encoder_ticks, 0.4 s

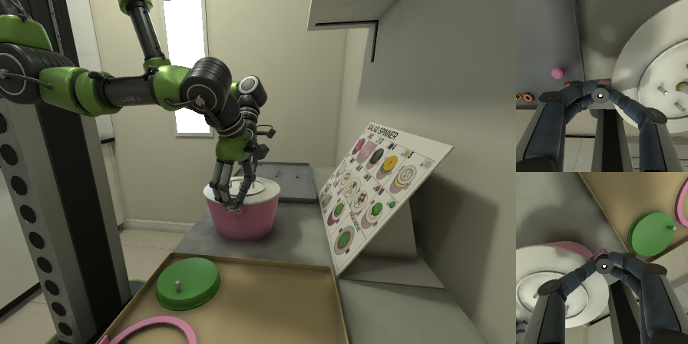R joints -4 12 81 32 -76 115, 561 -136 131, -3 -6 -100, -41 -91 7, 16, tips 0 -15 144, 12 17 146, -12 17 146. L joints -10 10 82 37 -87 98, 524 88 130, 0 5 -100, -3 -100 -5, 16, tips 0 17 144, 12 -15 145, -12 -17 146. Torso joints 800. Base. Camera 727 -580 336, -24 93 -29, 97 25 -1
1998,2181,2969,2414,1187,3362,16,0,-15,144,12,17,146,-12,17,146,1940,2166,2986,2464,1054,3159,16,0,17,144,12,-15,145,-12,-17,146,800,0,0,2048

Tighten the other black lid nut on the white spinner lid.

1952,2131,3033,2159,1390,3902,1,0,0,136,12,4,141,-12,4,141,1928,2241,2882,2423,807,2768,1,0,7,140,12,-8,142,-12,-8,143,800,0,0,2048
